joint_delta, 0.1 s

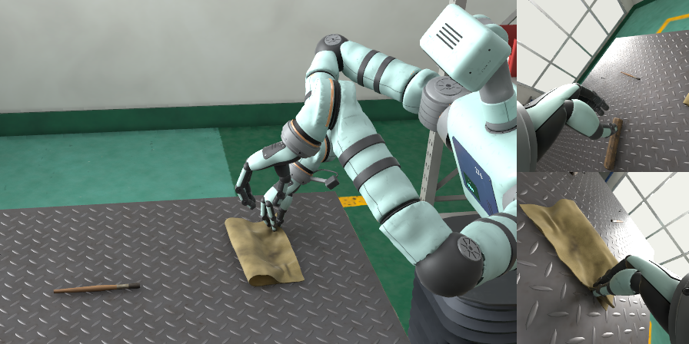R joints 106 78 -99 131 58 -64 101, 528 -177 19, 1 0 -100, 97 25 1, 0, tips 12 34 106, 18 43 106, 4 41 106. L joints 104 62 -38 98 113 -121 85, 621 169 294, 0 0 -100, -98 17 0, 26, tips 13 -20 104, 18 -59 105, 3 -58 106. Torso joints 77. Camera 814 1208 913, -15 -87 -47, -99 16 3

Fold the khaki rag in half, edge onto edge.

R494516513519455494516500t502519494i499488495m500493497 L500500500500500500500501t500500500i500499500
